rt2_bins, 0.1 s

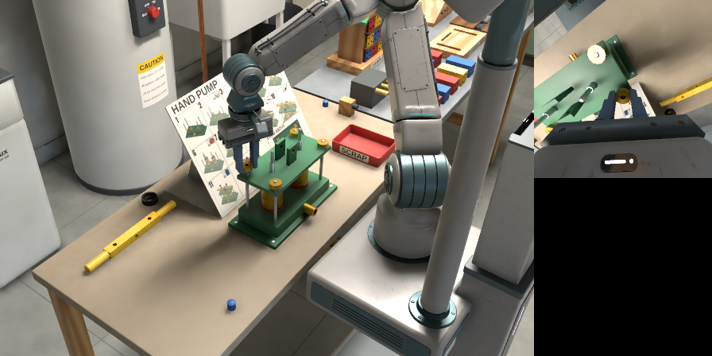R 412 118 174, 0 0 -100, 39 92 0, 25. Base. Camera -292 920 965, 50 -61 -61, -78 -63 0

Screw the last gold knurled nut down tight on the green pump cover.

0 128 128 126 128 128 128 213 128 128 128
